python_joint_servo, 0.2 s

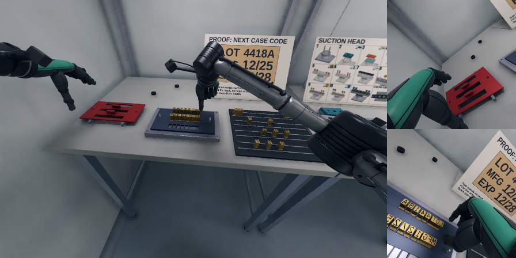R joints 89 22 -66 82 41 -90 61, 655 -63 74, 0 0 -100, 98 -17 0, 16, tips 15 25 124, 15 69 126, 6 43 74, -10 40 66, -22 39 60. L joints 86 73 -58 103 72 -59 22, 612 332 150, 24 -4 -97, -96 15 -24, 96, tips 15 12 123, 21 -106 124, 4 -106 125, -13 -107 122, -28 -104 102. Torso joints 180. Base. Camera 181 -4 372, 74 -4 -67, -5 -100 1
right.servo_j([1.545, 0.378, -1.144, 1.435, 0.716, -1.563, 1.057])
right.gripper.move(0.016)
right.move_thumb(0.015, 0.025, 0.124)
right.move_index(0.015, 0.069, 0.126)
right.move_middle(0.006, 0.043, 0.074)
right.move_ring(-0.010, 0.040, 0.066)
right.move_little(-0.022, 0.039, 0.060)
left.servo_j([1.495, 1.272, -1.007, 1.795, 1.249, -1.037, 0.382])
left.gripper.move(0.096)
left.move_thumb(0.015, 0.012, 0.123)
left.move_index(0.021, -0.106, 0.124)
left.move_middle(0.004, -0.106, 0.125)
left.move_ring(-0.013, -0.107, 0.122)
left.move_little(-0.028, -0.104, 0.102)
torso.move(0.180)
base.move(0.000, 0.000, 0.000)

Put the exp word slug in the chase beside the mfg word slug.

right.servo_j([1.515, 0.492, -1.105, 1.469, 0.742, -1.518, 0.974])
right.move_index(0.016, 0.069, 0.125)
right.move_little(-0.021, 0.039, 0.060)
left.servo_j([1.495, 1.271, -1.007, 1.795, 1.247, -1.038, 0.382])
